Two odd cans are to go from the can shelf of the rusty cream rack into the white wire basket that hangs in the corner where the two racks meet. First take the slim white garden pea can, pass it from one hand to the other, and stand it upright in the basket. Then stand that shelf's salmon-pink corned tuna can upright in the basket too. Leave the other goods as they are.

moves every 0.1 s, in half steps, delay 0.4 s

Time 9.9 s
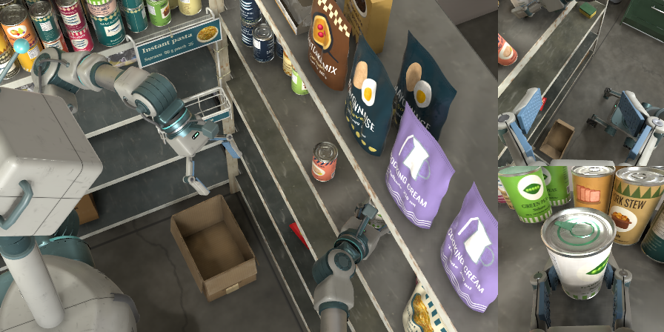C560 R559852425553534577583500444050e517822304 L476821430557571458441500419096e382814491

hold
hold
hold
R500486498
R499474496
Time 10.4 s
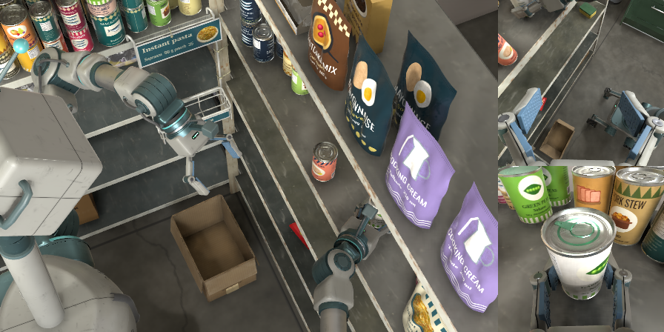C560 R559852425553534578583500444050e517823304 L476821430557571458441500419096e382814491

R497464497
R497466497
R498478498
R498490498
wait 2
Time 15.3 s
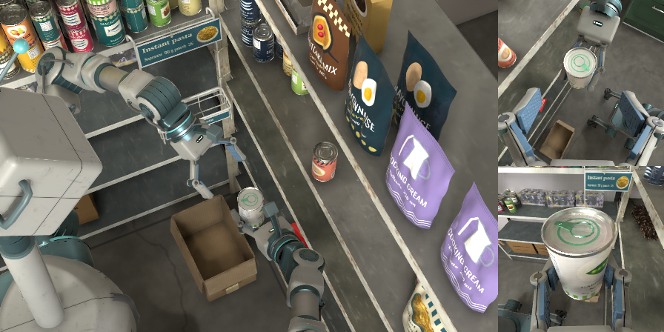C560 R488845422448535578583500555050e505787310 L479823428557571458441500420096e386814491

L522518481
L510508488
L501500494
hold
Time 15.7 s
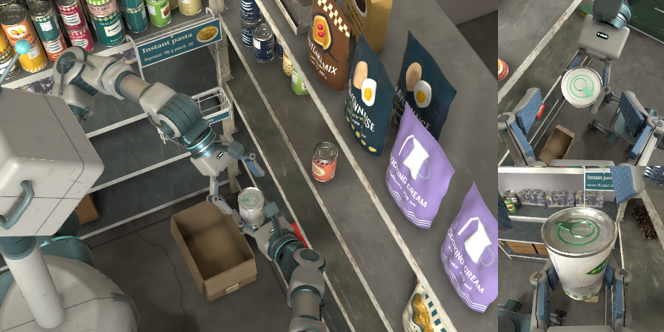C560 R488846422448535578583500555050e505787310 L488829422557571458441500420096e396813491

L498496498500500500460
L500498498500500500460
L499498496500500500460
L499498496500500500460
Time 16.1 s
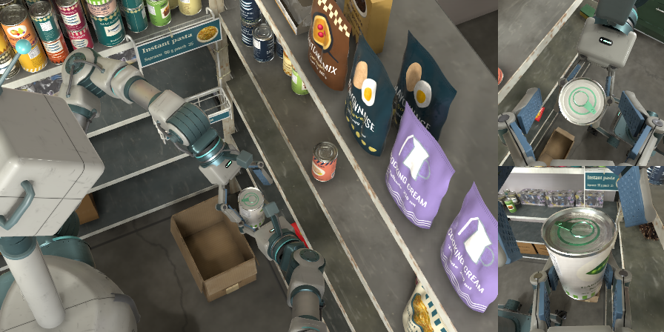C560 R488846422448535578583500555050e505787310 L491832420557571458441500419096e399814490

L497496497500500500460
L500496498500500500460
L500496498500500500490
L500498498500500500490
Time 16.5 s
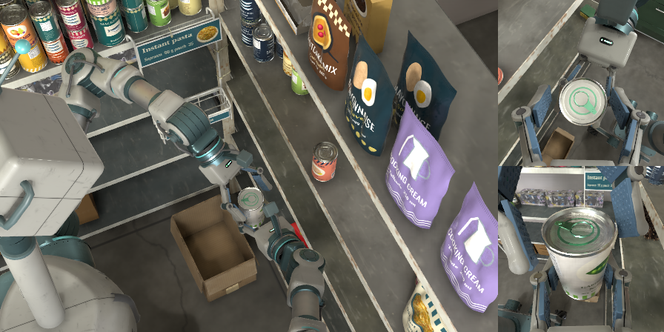C560 R488846422448535578583500555050e505787310 L492832420557571458441500419067e399814490

L500498498500500500490
hold
hold
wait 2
R497496497502500500540
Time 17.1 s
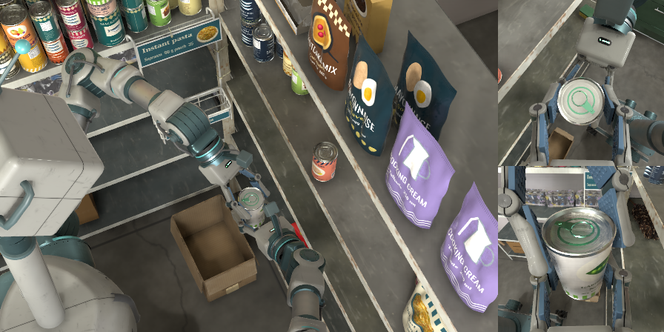C560 R488846422448535578583500555050e505787310 L491832420557571458441500420052e399814490

R497496497502500500540
R497496497502500500540
R499496496500500500536
hold
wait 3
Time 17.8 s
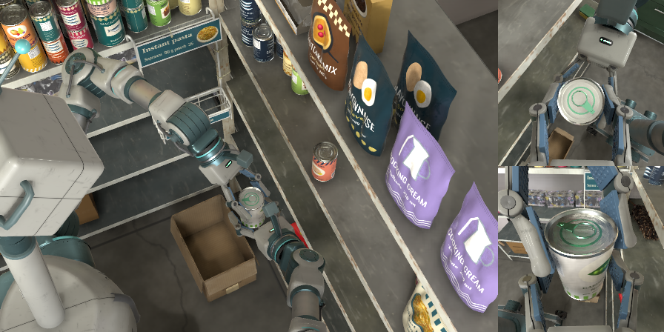C560 R488846422448535578583500555077e505787310 L491832420557571458441499420052e399814490

R507498484502500500500 L489494513
R514500470 L476494532502496500500
R520512450500506500500 L465502555502488500500
R520524436500512500500 L461514572500480500500
R512538434500516500500 L467528573500472500500
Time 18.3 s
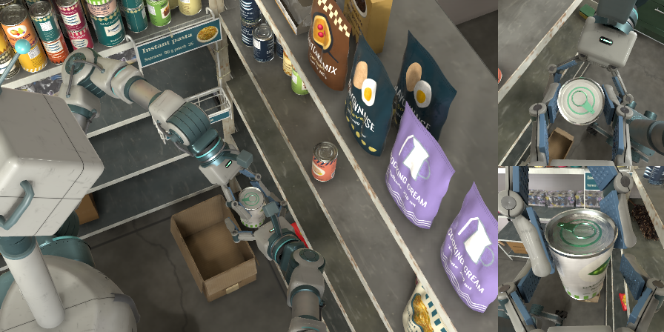C560 R488845422448535578583500555096e505787310 L491832420557571458441499420052e399814490

R503548440500518500500 L476540567500464500500
R500542453500516500500 L481546562500460502500
R501528467500512500500 L483544559500460502500
R498512484 L481544562502462502500
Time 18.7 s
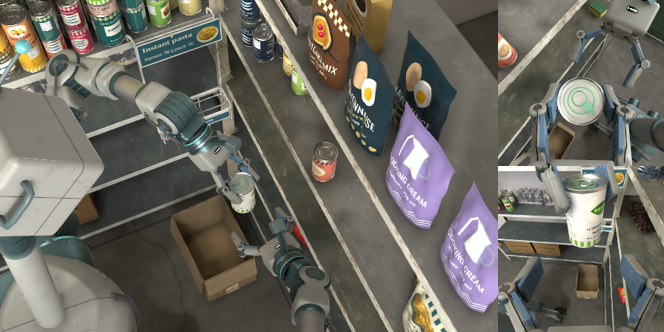C560 R492850411453534581587500550096e508790297 L484834434561570464450500414052e383819492

L481544562502462500500
R498496498 L481544562500460500500
L481544562500460500500
L481542560502462502500
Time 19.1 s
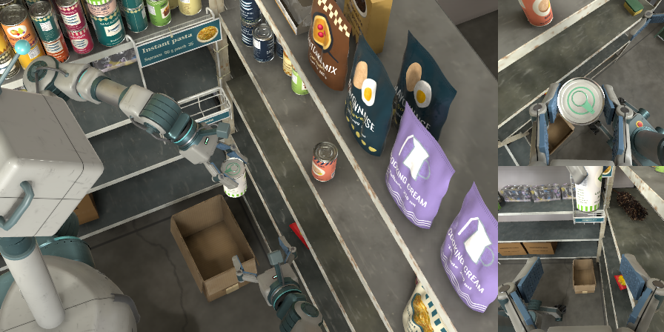C560 R493857403462534586591500541096e510797288 L481843446568571480473499404052e374823492

L481542560502460502500
L481542560500460500500
L479544560500460500500
L479544560500460502500
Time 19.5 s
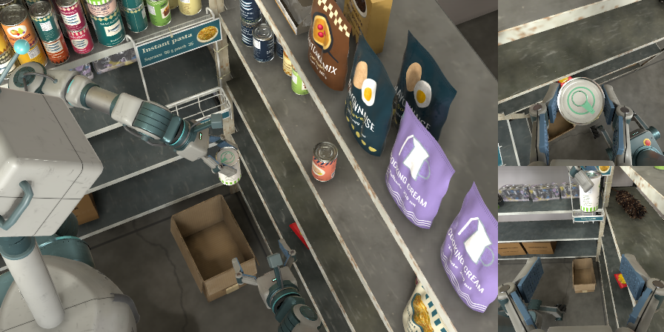C560 R492858403462534586591500541096e510797287 L477854460571570501501499400052e365827491

L481542560502462502500
L481542560502462500500
L479542560500460500500
L479542560500460500500
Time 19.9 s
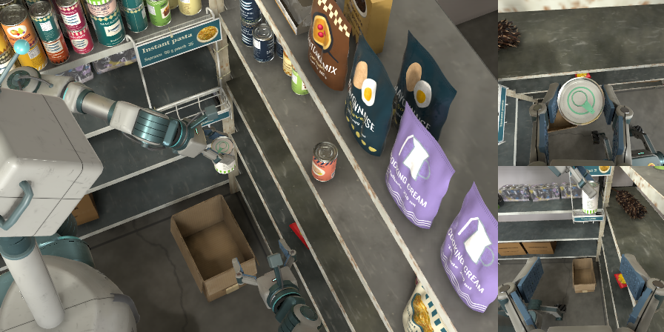C560 R492858403462534586591500541096e510797287 L473864474568571521530499405052e360829489

L479544560500460502500
L479544560502460502500
L479542560502460500500
L479542560500462500500e525502509
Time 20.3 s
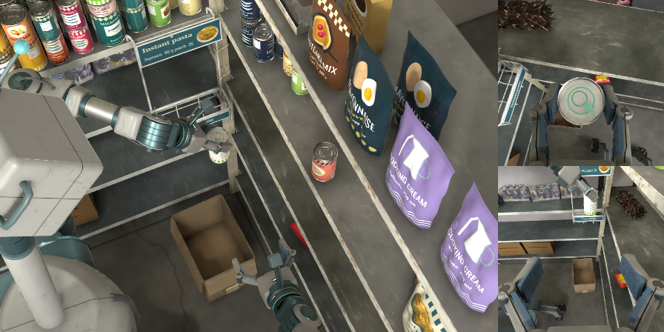C560 R492858403462534586591500541096e510797287 L469874488559571539556499417052e360831489

L479542560500462502500e532502507
L481540560500460500500e537504508
L478544558500460500500
L478542558500462502500
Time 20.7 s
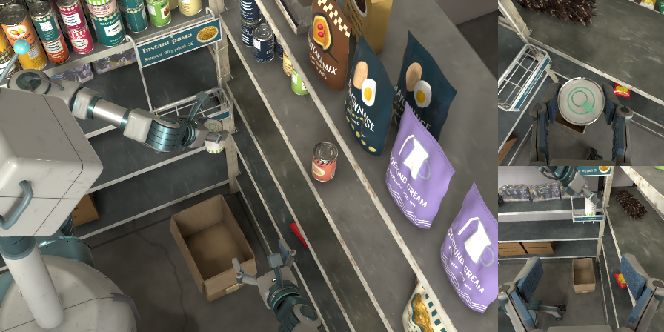C560 R492858403462534586591500541096e510797287 L464884501545570555578500437052e363832490

L478544558500462502500
L480542556500462500500
L479538552500464500500
L484528538500472500500
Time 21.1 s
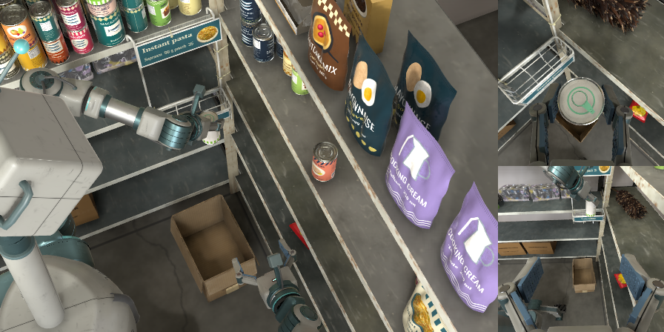C560 R492858403462534586591500541096e510797287 L460894515527571565593499462052e369833491

L489516525502482500500
L494504512502490500500
hold
L499496496
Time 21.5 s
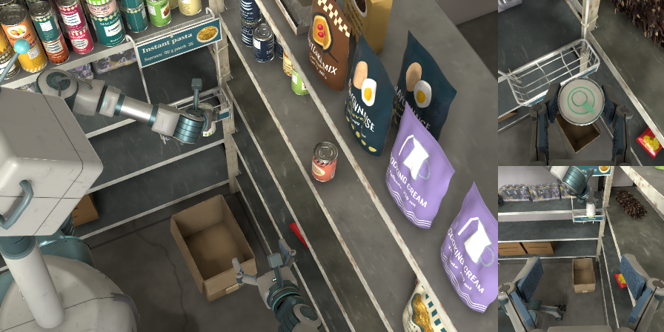C560 R492858403462534586591500541096e510797287 L455905528508571570599500489052e376836492

hold
hold
hold
L500492498
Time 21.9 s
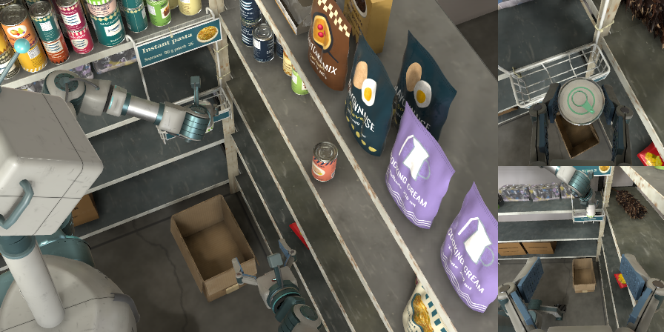C560 R492858403462534586591500541096e510797287 L454908532502570571600500498052e379837492

hold
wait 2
L497496515
L497496533
L496498556
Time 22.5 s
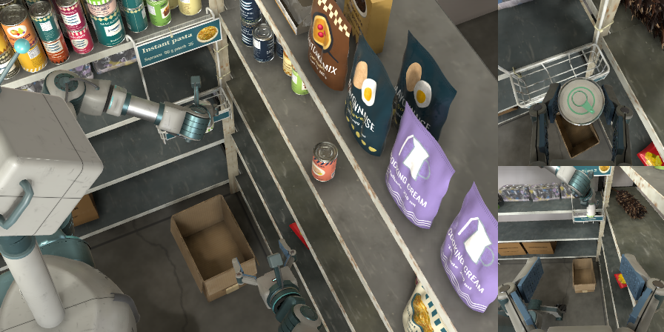C560 R492858403462534586591500541096e510797287 L454907532502571571600500498052e379837492

L497498570500500500500
L497502577e521500501
L498510572
L499528551
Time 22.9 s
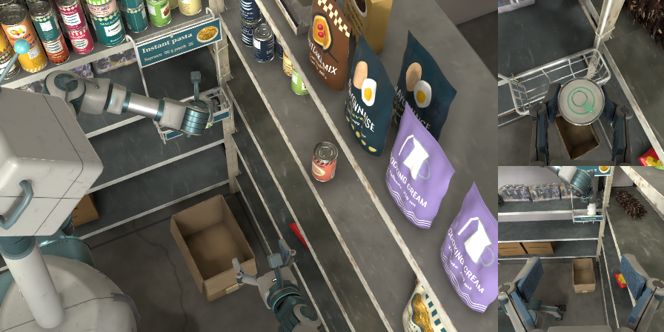C560 R492858403462534586591500541096e510797287 L454907537502571571600500498052e379837492

L498548529
L498558511
L498558498
L499550494
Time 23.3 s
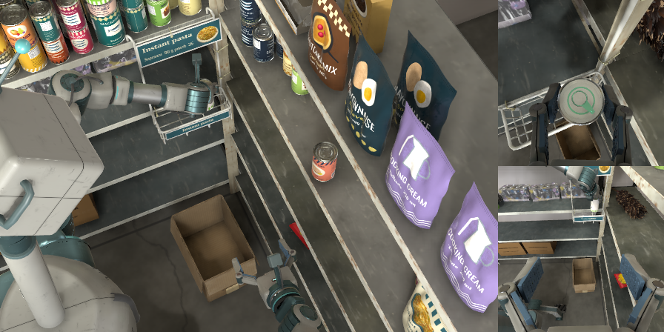C560 R492858403462534586591500541096e510797287 L454910553501571570600500498052e382837493

L499538496
L499528496
L499520496500500500524
L499508496
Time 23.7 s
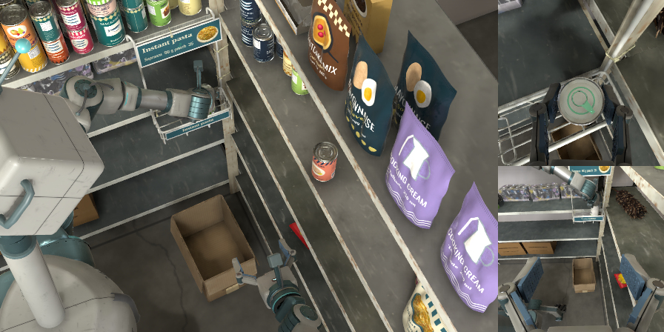C560 R492858403462534586591500541096e510797287 L453924556501571571600500498052e387842492

hold
hold
hold
hold
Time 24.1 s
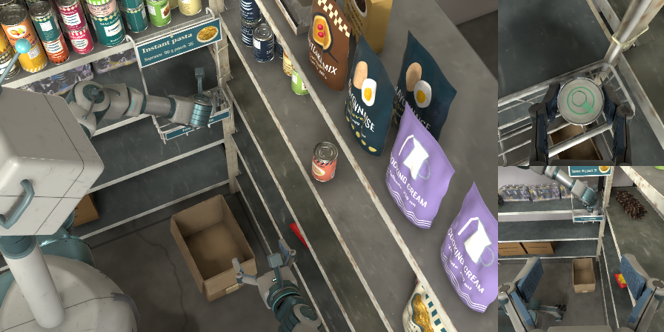C560 R492858403462534586591500541096e510797287 L453930556501571571600500498058e391846491

L499482486
L498466472
L498450455
L500440445500502500505e472470504
L508430435500508500500
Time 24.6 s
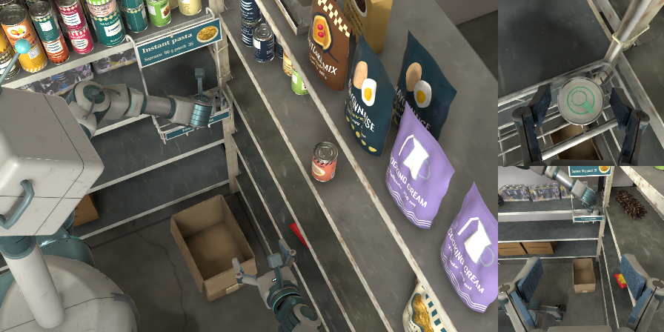C560 R492858403462534586591500541096e510797287 L453930556501571571600500498076e391846491

L515428431502512500500
L526428426502520502500
L534430425504524501503
L538430424504526499500
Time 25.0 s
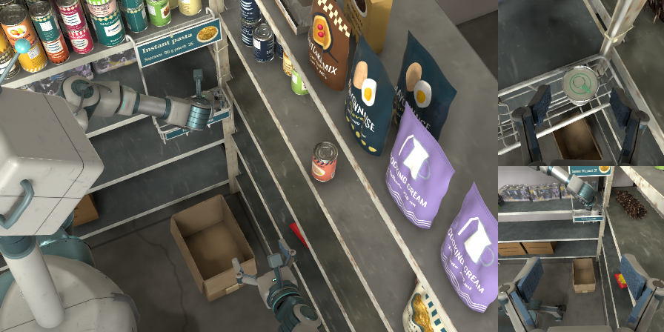C560 R492858403462534586591500541096e510797287 L454921547502571571600500497078e385841492

L540430423504528499504
L540428423504530499500
L540428421504530499503
L540428423504528499500e511480502
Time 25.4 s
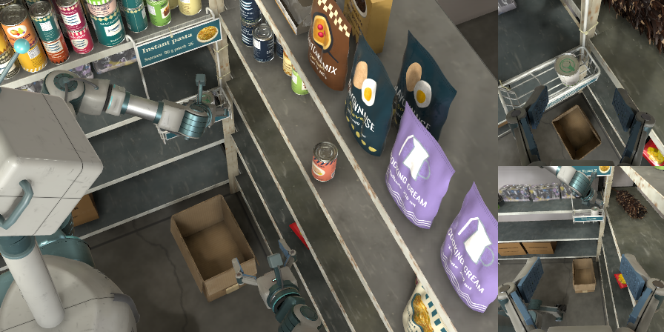C560 R492858403462534586591500541096e510797287 L459906532512569571599500483084e378836492

L540428423502528500500
L540428421502528500500
L542430421503530497504
L540430421503530497500
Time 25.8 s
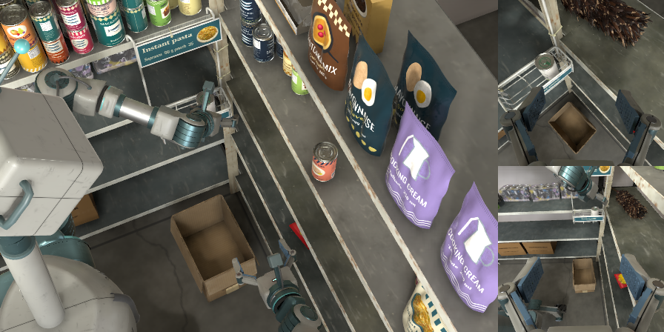C560 R492858403462534586591500541096e510797287 L467892516528567569593500463091e376834492

L540428421503528497500
L540428421503528497500
L540430421502528498500
L540428421502530498500e537472500
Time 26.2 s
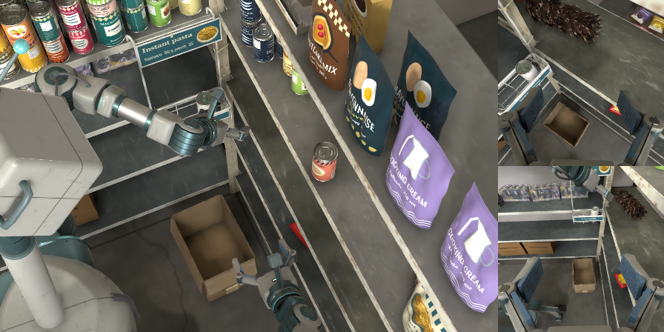C560 R492858403462534586591500541096e510797287 L476877500542565563583500445095e378830493

L538428422503530497500
L538428422503528495500
L540428421501528496500
L540430421501528496500
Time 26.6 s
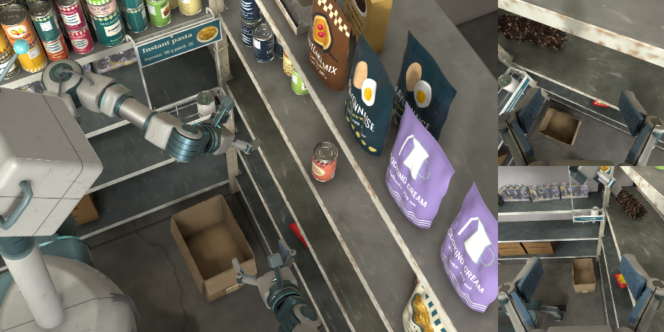C560 R492858403462534586591500541096e510797287 L485862483556563554570500428095e384827493

L538430424501528496500e543468490
L540430423501530496500e542466488
L543434427501528496500e546466486
L558456448502522498500
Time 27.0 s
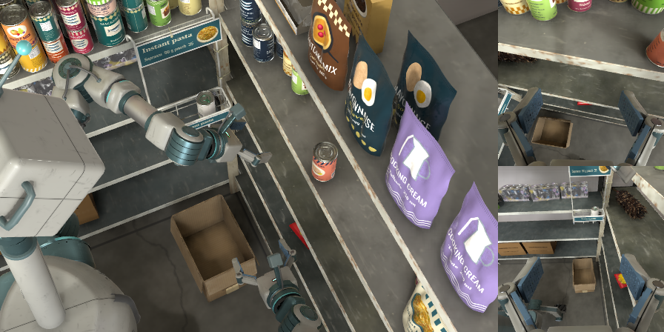C560 R492858403462534586591500541096e510797287 L494845465569560540551500414095e395819492

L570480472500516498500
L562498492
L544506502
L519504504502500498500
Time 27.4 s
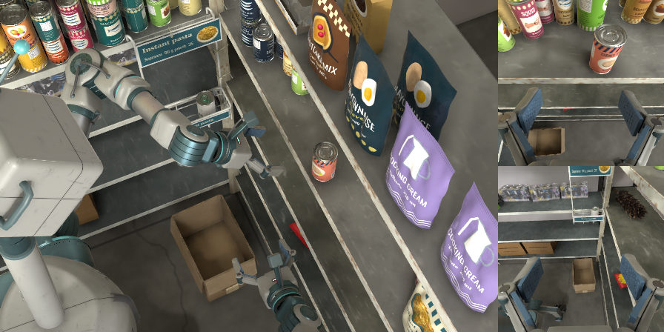C560 R492858403462534586591500541096e510797287 L502833451576558528534500406095e403813489

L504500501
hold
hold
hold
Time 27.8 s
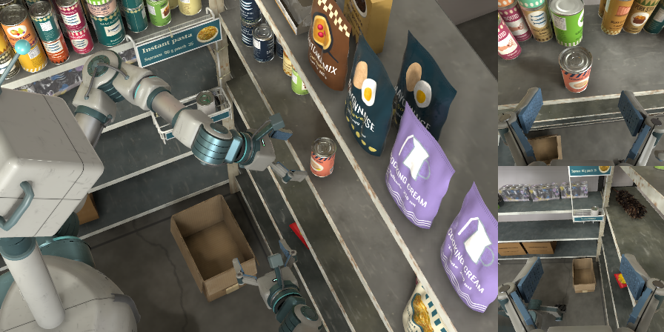C560 R493858403462534586591500541096e510797287 L515832448578558522528500404095e412812487

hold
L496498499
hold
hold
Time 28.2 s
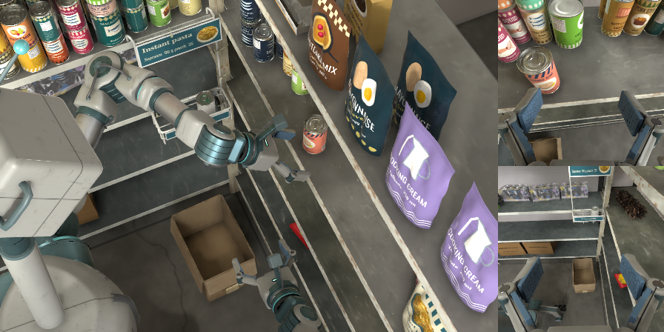C560 R492858403462534586591500541096e510797287 L516832448579557522527500404095e412813487

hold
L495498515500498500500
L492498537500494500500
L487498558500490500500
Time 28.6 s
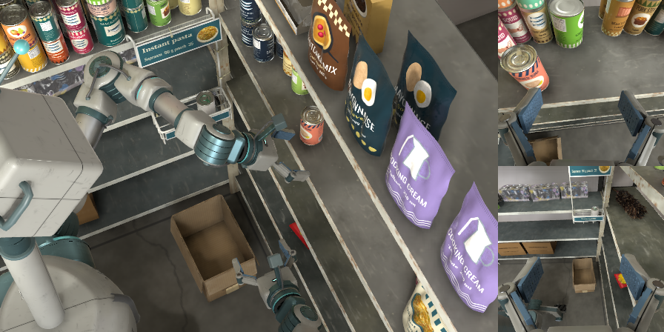C560 R492858403462534586591500541096e510797287 L516833448579557523527500404095e412813487

L486498573500486500500
L491502578500486500500e473508508
L500506574500488500500e479508507
L516508554500492500500e502504500
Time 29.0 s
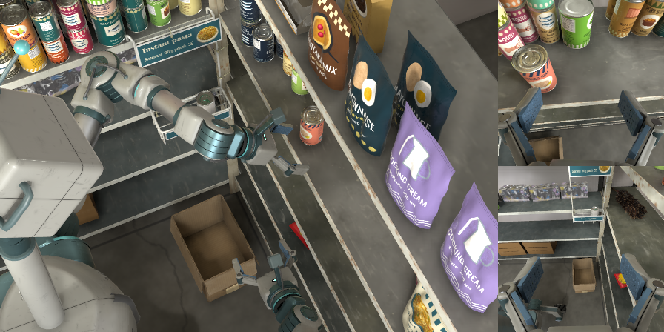C560 R493858403462534586591500541096e510797287 L515833454578558525530500405095e410814488

L532512532
L541514519
L540514514
L535512511
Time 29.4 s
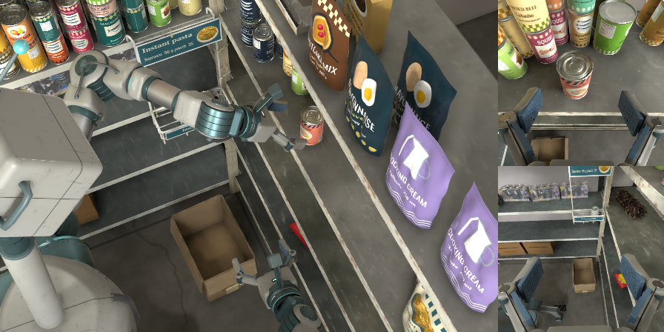C560 R492858403462534586591500541096e510797287 L515835471575558532539500408095e403816490

L529508510502500498500
L517502504
hold
hold
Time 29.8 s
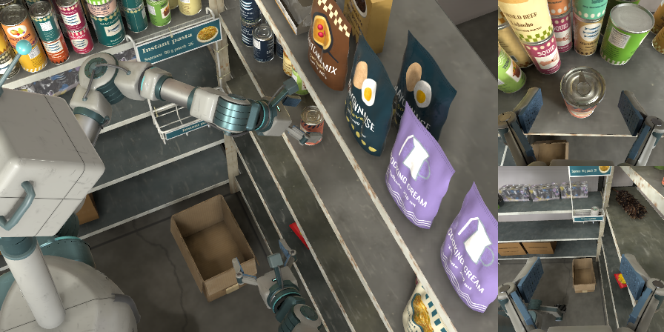C560 R492858403462534586591500541096e510797287 L523838475575558532540500408095e408817489

hold
hold
hold
L498498498500500500460
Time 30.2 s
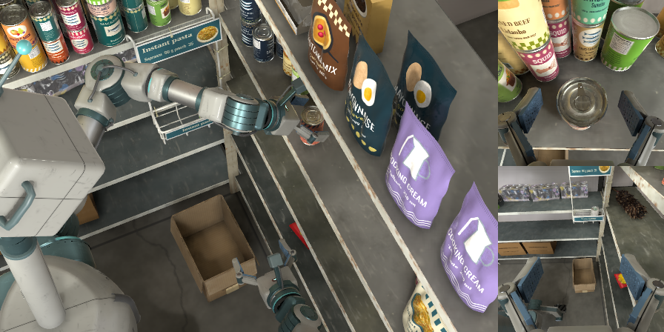C560 R492858403462534586591500541096e510797287 L526839477575557533540500408095e411818488

L498496498500500500460
L499496496500500500460
L499496496500500500460
L499496496500500500460
L498496498500500500490
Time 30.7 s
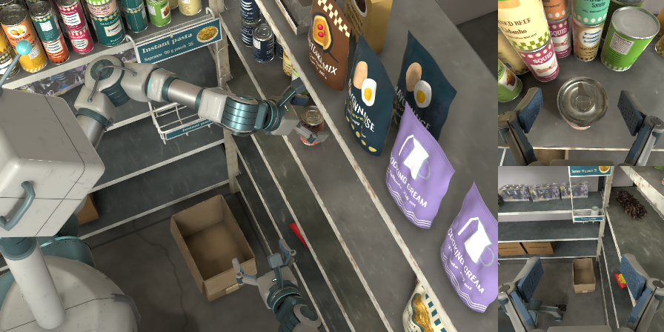C560 R492858403462534586591500541096e510797287 L526839477575557533540500408090e410818488

L498496498500500500490
L498496498500500500490
hold
hold
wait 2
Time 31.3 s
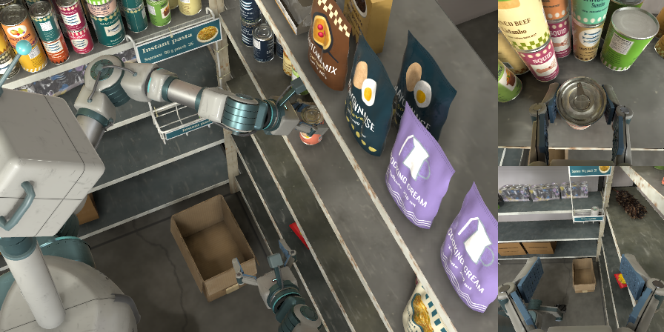C560 R492858403462534586591500541096e510797287 L526839477575557532540500408052e410818488

L500484498
L499472496
L497466497
L497468497
L497476497
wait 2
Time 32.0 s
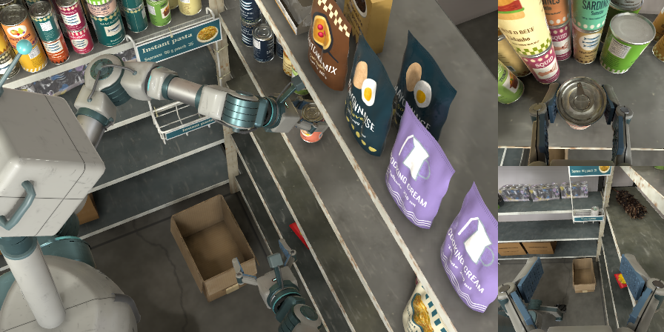C560 R492858403462534586591500541096e510797287 L526836477575558532540500408052e411817488

hold
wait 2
L499496496
hold
hold
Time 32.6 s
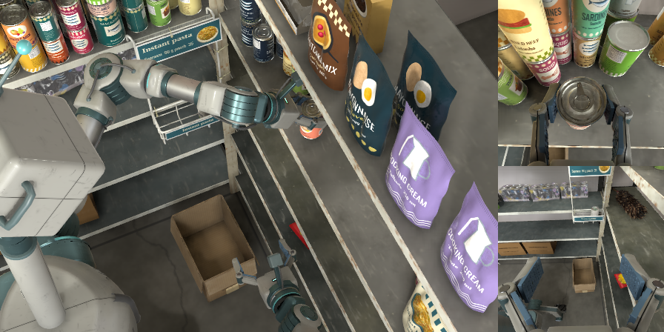C560 R492858403462534586591500541096e510797287 L526833477575558532540500408052e411816488

hold
L481494488
L460494478
L434494470e459498511
L414498466500498500500e447496512
L399506478500494502500
L395516497500490502500
L401524526500486502500
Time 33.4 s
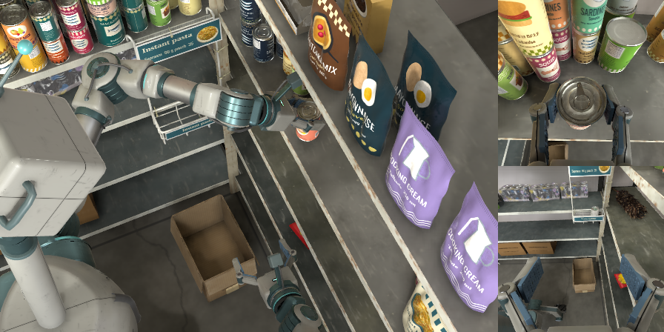C560 R493858403462534586591500541096e510797287 L522833475575557532540500408052e408816488

L409534549500480502500
L415540560498476502500
L418544562498476502500
L421550559500474502500
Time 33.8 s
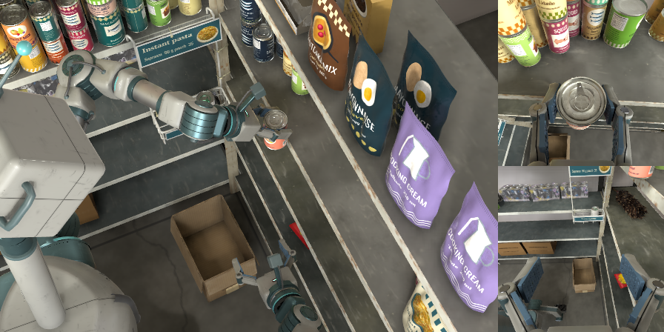C560 R492858403462534586591500541096e510797287 L502835471574557536543500410052e393818492

L423556556502472500500
L428562553500470500500
L429568551500468502500
L433572548500468502500
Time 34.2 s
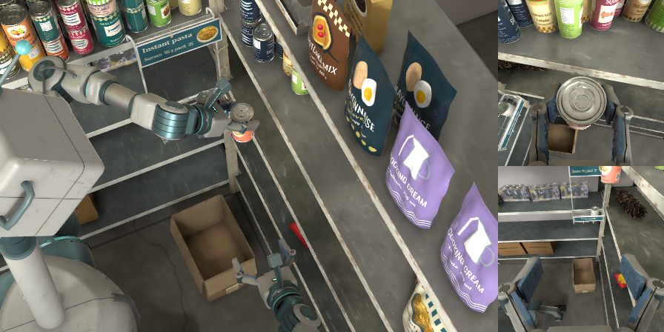C560 R492858403462534586591500541096e510797287 L484844483568558546557500418052e375824492

L433574548500468500500
L434576546500468500500
L436576543500468502500
L438578543500466502500
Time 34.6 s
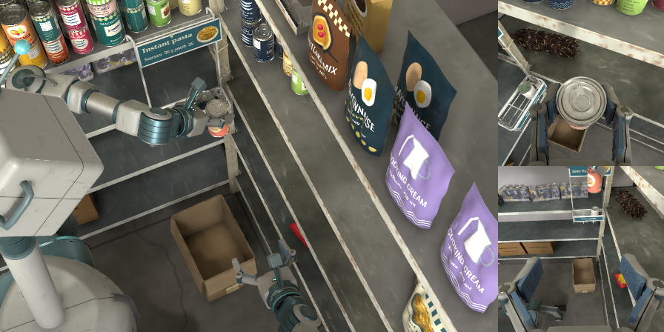C560 R492858403462534586591500541096e510797287 L468858495556557560573500432052e362829490

L440580542500466500500
L440580542500466500500
L441580540500466500500
L445578537500468502500
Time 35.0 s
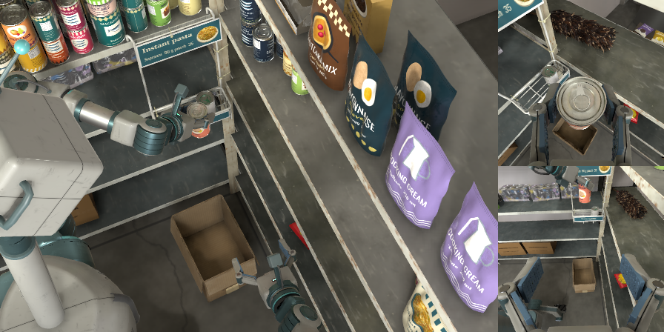C560 R492858403462534586591500541096e510797287 L455875506541557571587500450052e356832488

L448574532500470502500
L460556523498476500500e529506510
L473536516500482500500
L485512507
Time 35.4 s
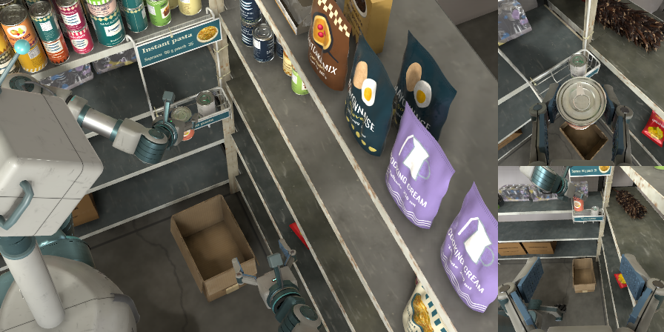C560 R492858403462534586591500541096e510797287 L442894516522557579596499474052e356833488

hold
L499494496
hold
hold
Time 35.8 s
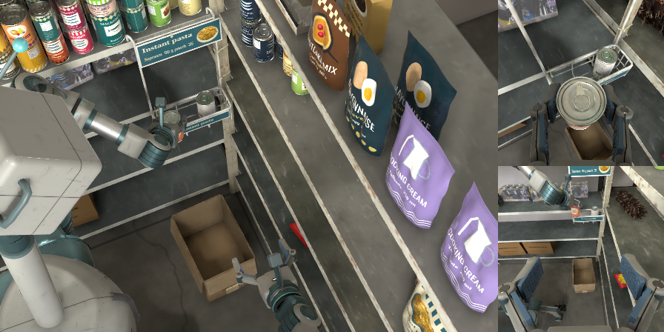C560 R492858403462534586591500541096e510797287 L433907522507557582600500492052e361835489

hold
hold
L502494498
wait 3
L499496515
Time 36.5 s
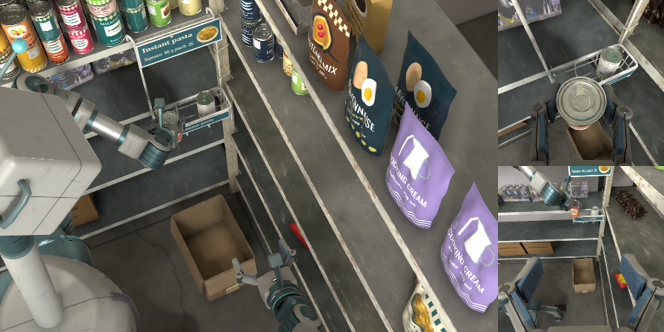C560 R492858403462534586591500541096e510797287 L433908522506557582600500492052e361835489

L500498535
L503500557
L504502573
L503506579
L503512575
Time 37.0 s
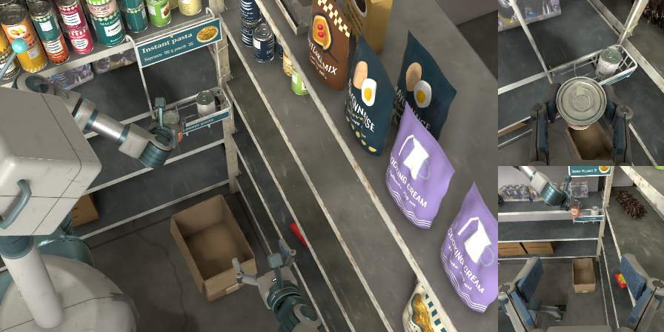C560 R492858403462534586591500541096e510797287 L433908524506557582600500492052e361835489

L502530555
L501548531500500498500e541510509
L499558513
L500556502
